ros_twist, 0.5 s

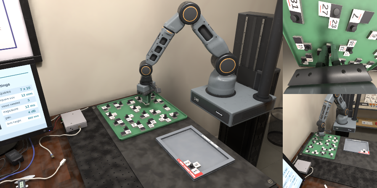R 415 -191 831, 1 -1 -100, 94 34 1, 11. Base. Camera 936 817 1441, -39 -80 -45, -89 46 -4

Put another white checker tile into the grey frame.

twist: {linear: {x: 0.002, y: 0.100, z: 0.060}, angular: {x: 0.02, y: -0.01, z: -0.79}}
gripper: {position: 0.000}
cmd_vel: {linear: {x: 0.000, y: 0.000}, angular: {z: 0.000}}
